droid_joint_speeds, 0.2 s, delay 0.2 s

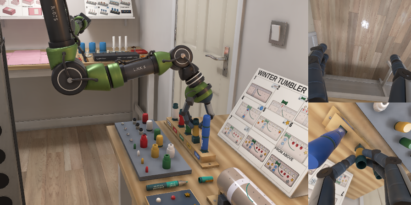R joints 6 1 102 -21 -69 -139, 527 -291 91, 5 8 -100, -72 69 2, 12, tips 0 -15 144, 12 14 146, -12 15 146. L joints 65 32 64 -38 -110 -74, 254 741 118, 0 0 -100, -100 0 0, 126, tips 0 75 145, 12 -74 147, -12 -74 147. Torso joints 723. Base. Camera 22 -1178 519, 34 88 -33, 93 -36 2

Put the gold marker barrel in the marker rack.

[-0.07, 0.07, -0.09, -0.10, -0.08, 0.02, 1.00, 0.000, 0.000, 0.000, 0.000, 0.000, 0.000, 0.000, 0.000, 0.000, 0.00, 0.00, 0.00, 0.00, 0.00, 0.00, 0.00, 0.000, 0.000, 0.000, 0.000, 0.000, 0.000, 0.000, 0.000, 0.000, 0.000, 0.000, 0.000, 0.00]
